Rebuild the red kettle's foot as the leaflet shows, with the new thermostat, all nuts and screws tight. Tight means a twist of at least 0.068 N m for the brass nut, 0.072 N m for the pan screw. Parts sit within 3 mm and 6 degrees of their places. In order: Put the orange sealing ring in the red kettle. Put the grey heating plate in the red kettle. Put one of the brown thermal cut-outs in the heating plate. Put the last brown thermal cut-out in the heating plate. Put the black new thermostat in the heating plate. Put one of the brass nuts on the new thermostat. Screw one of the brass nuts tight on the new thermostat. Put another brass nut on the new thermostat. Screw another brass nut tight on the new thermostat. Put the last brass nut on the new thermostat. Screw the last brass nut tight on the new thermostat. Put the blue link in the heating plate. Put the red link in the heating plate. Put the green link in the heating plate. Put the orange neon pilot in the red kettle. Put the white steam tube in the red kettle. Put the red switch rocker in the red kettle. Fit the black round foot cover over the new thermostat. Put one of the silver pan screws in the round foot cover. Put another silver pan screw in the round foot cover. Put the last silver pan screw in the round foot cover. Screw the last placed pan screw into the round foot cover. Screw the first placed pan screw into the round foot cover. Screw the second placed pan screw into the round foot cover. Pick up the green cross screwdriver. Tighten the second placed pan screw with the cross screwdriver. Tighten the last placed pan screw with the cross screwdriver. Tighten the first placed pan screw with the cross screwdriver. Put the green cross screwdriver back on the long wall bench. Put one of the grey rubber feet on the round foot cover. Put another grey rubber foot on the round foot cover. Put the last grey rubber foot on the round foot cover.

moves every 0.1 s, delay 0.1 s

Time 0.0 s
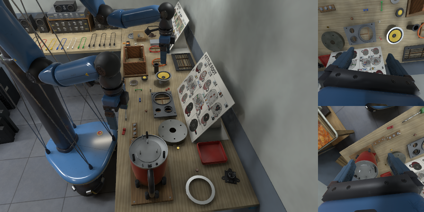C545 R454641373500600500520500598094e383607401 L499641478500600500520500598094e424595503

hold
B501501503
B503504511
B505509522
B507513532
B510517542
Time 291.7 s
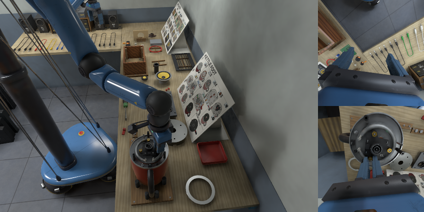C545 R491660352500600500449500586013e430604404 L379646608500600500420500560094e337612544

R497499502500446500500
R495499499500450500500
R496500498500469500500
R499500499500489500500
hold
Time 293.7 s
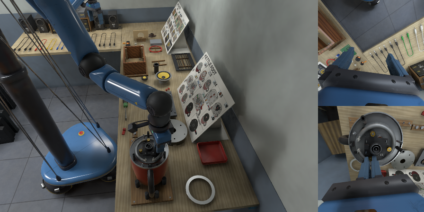C545 R492660352500600500475500597009e431603404 L379646608500600500420500560094e337612544

R499500497500555500500
R498500498500555500500
R498500498500551500515
R498500499500531500504
R499500500500510500500
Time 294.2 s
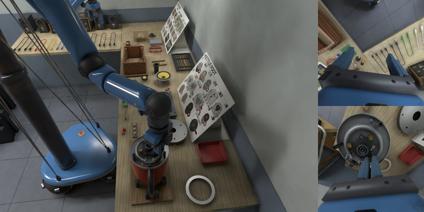C545 R491660350500600499566500575009e431603403 L379646608500600500420500560094e337612544

hold
hold
hold
hold
hold
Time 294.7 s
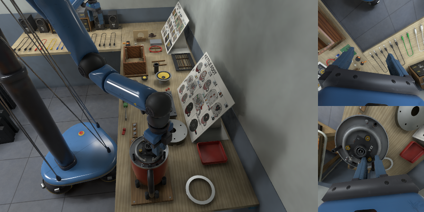C545 R491660350500600499569500573024e431603403 L379646608500600500420500560094e337612544

hold
hold
R500499501500497500500
R500497502500477500500
R500495503500456500500
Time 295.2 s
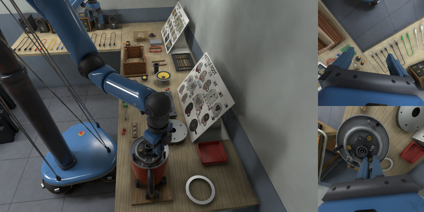C545 R491660350500600499564500577013e430603403 L379646608500600500420500560094e337612544

R500496503500447501500
R500498502500446501500
R501502502500446500500
R502505504500445500500
R501504505500445500500
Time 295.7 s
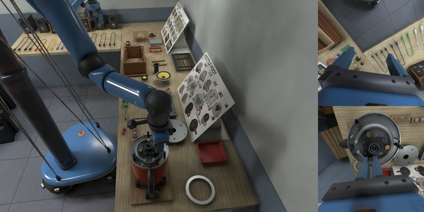C545 R491659352500600500469500595013e430604404 L379646608500600500420500560094e337612544

R500501504500446500500
R498500502500446500500
R495499499500449500500
R496499498500469500500
R499500499500490500500
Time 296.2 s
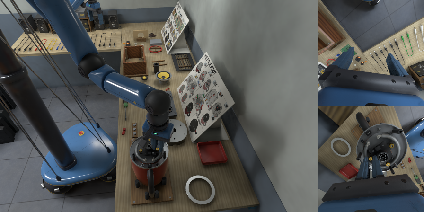C545 R490660353500600500404500527013e429605405 L379646608500600500420500560094e337612544

R500500500
R500500500500500500500
hold
R500500500500500500487
hold
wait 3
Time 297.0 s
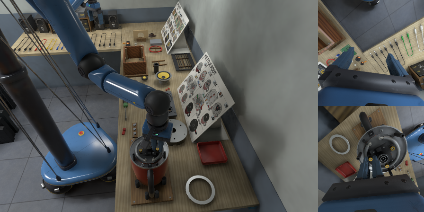C545 R490660353500600500403500524010e429605405 L379646608500600500420500560094e337612544

hold
R500499500500504500500
R501499500500523500500
R502499499500544500500
R502499498500552500500
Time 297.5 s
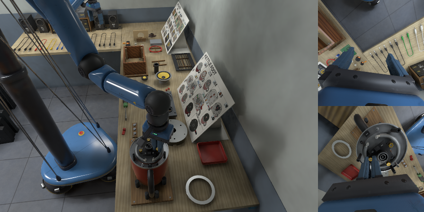C545 R490660353500600500412500547009e429605404 L379646608500600500420500560094e337612544

R502499498500554500500
R501499498500555500500
R501499497500555500500
R500500497500554500500
R499500497500550500500
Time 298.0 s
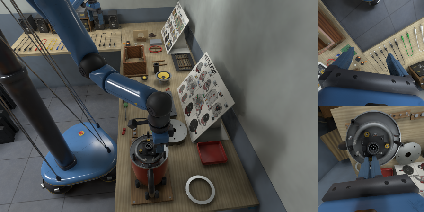C545 R491660351500600500496500600009e431603403 L379646608500600500420500560094e337612544

R499500499500531500500
R499499500500511500500
hold
hold
hold
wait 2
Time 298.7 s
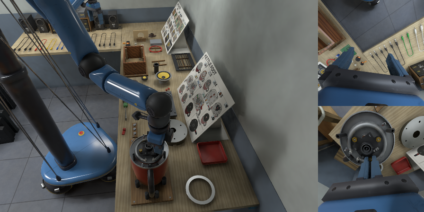C545 R491660351500600500534500594009e431603403 L379646608500600500420500560094e337612544

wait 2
R498499500500523500500
R498499499500543500500
R498499499500530500500
R499499500500510500500
hold
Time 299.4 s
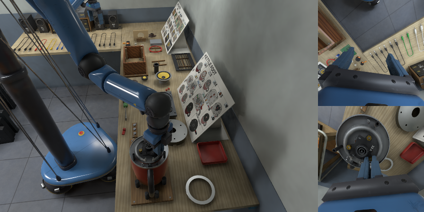C545 R491660350500600500568500573009e430603403 L379646608500600500420500560094e337612544

hold
R500499500500500500514
R500499500500500500504
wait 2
R499499501500496500500
R500497502500477500500
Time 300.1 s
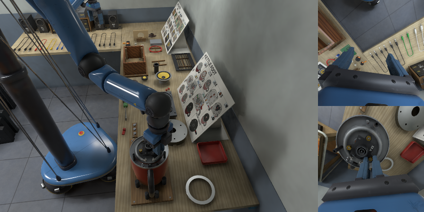C545 R491660350500600500568500573013e431603403 L379646608500600500420500560094e337612544

R500494502500456500500
R500496502500447500500
R500499503500446500500
R501503503500446500500
R502505504500445500500
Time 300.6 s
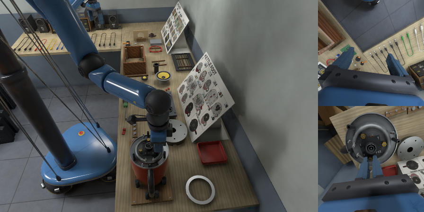C545 R491658352500600500489500599013e430604404 L379646608500600500420500560094e337612544

R501504505500445500500
R500501504500446500500
R497500502500446500500
R495499499499449500500
R496500498499468500500
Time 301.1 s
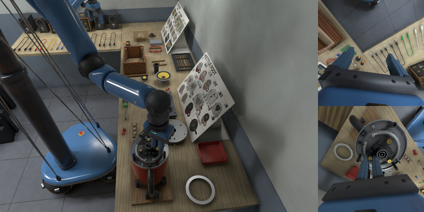C545 R491660353500600500409500541013e430605405 L379646608500600500420500560094e337612544

hold
R500500500
hold
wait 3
R500500499
hold
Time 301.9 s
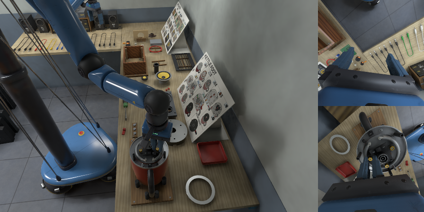C545 R490660353500600500403500524013e429605405 L379646608500600500420500560094e337612544

hold
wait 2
R500500501500499500487
hold
hold
R500499500
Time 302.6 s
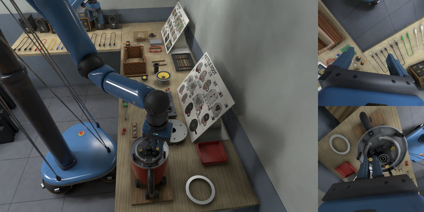C545 R490660353500600500403500523011e429605405 L379646608500600500420500560094e337612544

R500499500500503500500
R501499499500519500500
R502499499500535500500
R502499499500541500500
R502499499500542500500
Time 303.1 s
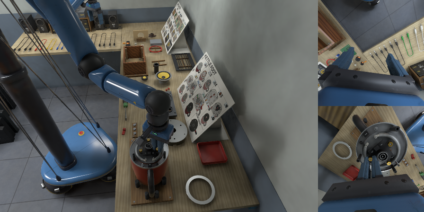C545 R491660353500600500413500549010e430605405 L379646608500600500420500560094e337612544

R502499498500542500500
R501499498500542500500
R501499498500542499500
R500499498500540499514
R500499499500525500504
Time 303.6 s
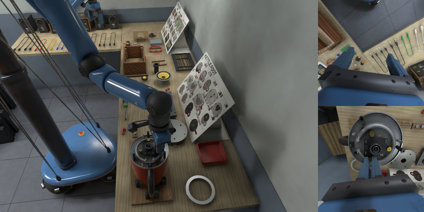C545 R491660352500600500475500597010e431604404 L379646608500600500420500560094e337612544

hold
R499496501500498500500
R499494501500491500500
R500499502500473500500
R501504503500455500500
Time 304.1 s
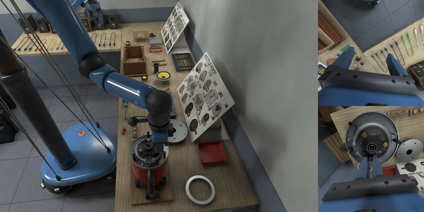C545 R491659352500600500491500600014e431604404 L379646608500600500420500560094e337612544

R501504504500447500500
R500501504500446500500
R497500502500446500500
R495500499500449500500
R496499498500469500500
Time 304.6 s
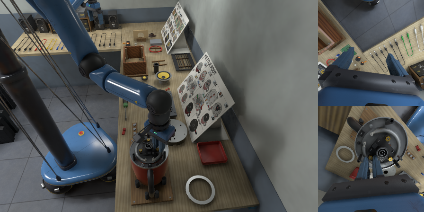C545 R491660353500600500413500549014e430604405 L379646608500600500420500560094e337612544

R498499500500490500500
R500500500
hold
R500500500500500500486
hold
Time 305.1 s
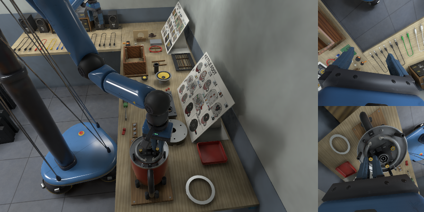C545 R490660353500600500403500523014e429605405 L379646608500600500420500560094e337612544

hold
hold
hold
hold
R500500500500504500500
R501500499500523500500
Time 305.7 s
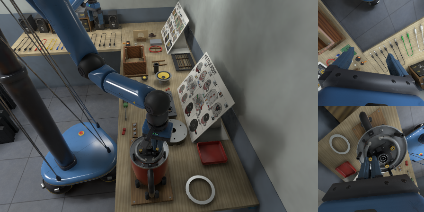C545 R490660353500600500403500523009e429605405 L379646608500600500420500560094e337612544

R502500499500544500500
R503500498500553500500
R502500498500555500500
R501500497500555500500
R501500497500555500500
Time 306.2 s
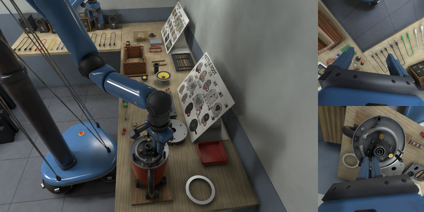C545 R491660352500600500446500584010e430604404 L379646608500600500420500560094e337612544

R500500497500555500500
R499500498500551500500
R499500499500532500500
hold
hold
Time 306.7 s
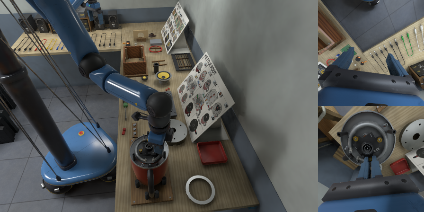C545 R491660350499600500532501595009e431603403 L379646608500600500420500560094e337612544

hold
R499500499500524499500
R499500499500543499500
R499500499501531500500
R500500500501511500500
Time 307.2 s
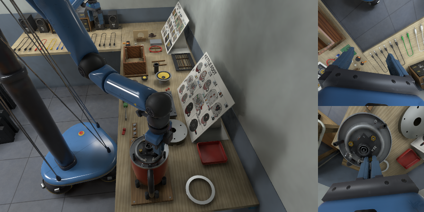C545 R491660350500600499561500579010e431603403 L379646608500600500420500560094e337612544

R500499501500502500500
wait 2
R500499501500500500514
hold
R500497501
R500486501
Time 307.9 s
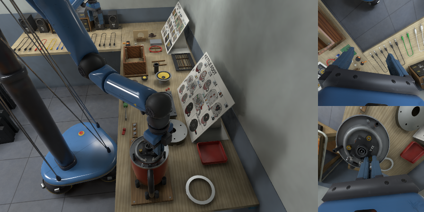C545 R491660350500600500569500573010e431603403 L379646608500600500420500560094e337612544

R501476500500500500503
R500482500
hold
hold
hold
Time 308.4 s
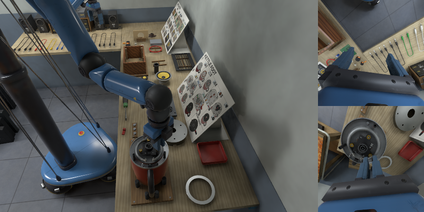C545 R491653350500600500569500573013e431603403 L379646608500600500420500560094e337612544

hold
hold
hold
R494495522500504500507
R489492543500507500500
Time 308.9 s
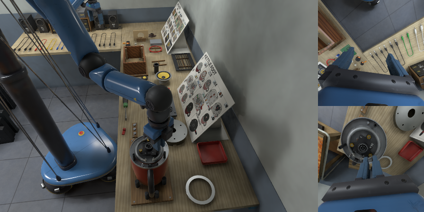C545 R491653351500600500570500572013e431603402 L379646608500600500420500560094e337612544

R487495552500508500500
R487498553500509500500
R487501552501509500500
R487504551501509500500
R487511550501508500500
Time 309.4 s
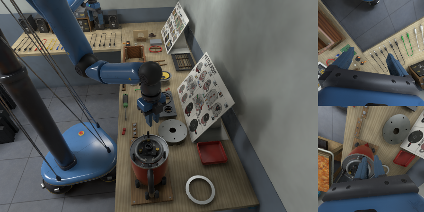C545 R484651379500600500580500560020e420613419 L379646608500600500420500560094e337612544

R488517548501508500500
R488521547500508500500
R488522547500508500500
R488522547501508500500
R488522546501508500500
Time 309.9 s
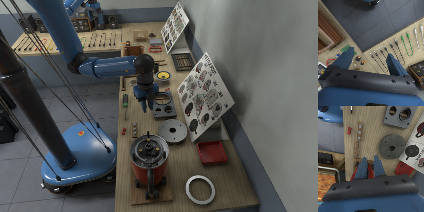C545 R477662406500600499589500546020e405618432 L379646608500600500420500560094e337612544

R488523546501507500500
R489523546501507500500
R489522546500508500500
R488522546500508500500
R488523547501508500500
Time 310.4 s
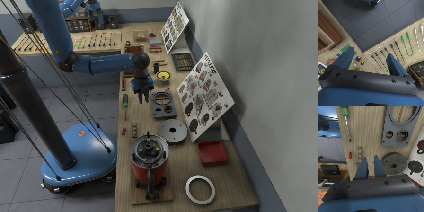C545 R471674432500600499594501533020e393619437 L379646608500600500420500560094e337612544

R489523547501508499500
R489522546501508499500
R489523546501507500500
R489525544501507500500
R490528541501507500500
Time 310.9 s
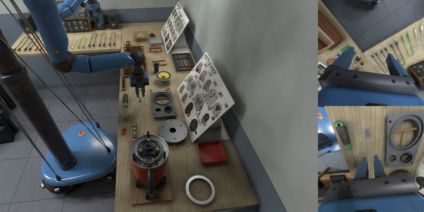C545 R465687458500600499598500519020e388619436 L379646608500600500420500560094e337612544

R493532534501506500500
R495532526501504500500
R497519514
hold
hold
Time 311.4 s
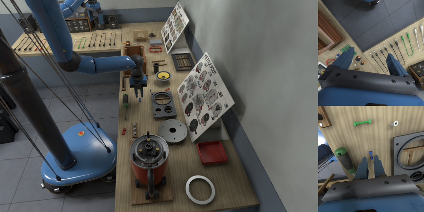C545 R461701471500600499599500511020e393619437 L379646608500600500420500560094e337612544

hold
R500510500
R501520501
R501520501
R500515500
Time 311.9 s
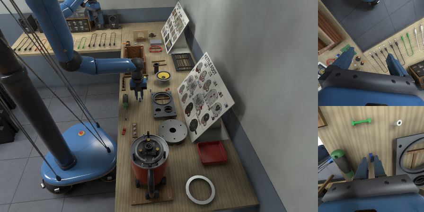C545 R462707471500600500599500511020e394619438 L379646608500600500420500560094e337612544

R499508500
hold
R500499500
R500499500500500500480
hold
